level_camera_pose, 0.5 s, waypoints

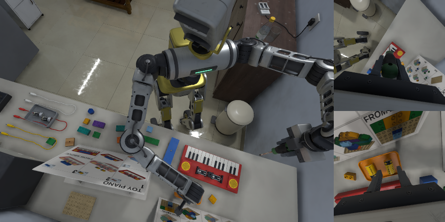R 136 875 -29, 0 100 0, -93 0 37, 41. L 457 585 116, 0 100 1, 9 1 -100, 33. Base. Camera 937, 5 92 40, 100 -6 0
R534719243500600500407500537041 L614646279500600501509501400033 B500500500

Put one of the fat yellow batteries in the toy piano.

R534730243500600500405500532041 L614646279500600501509501400023
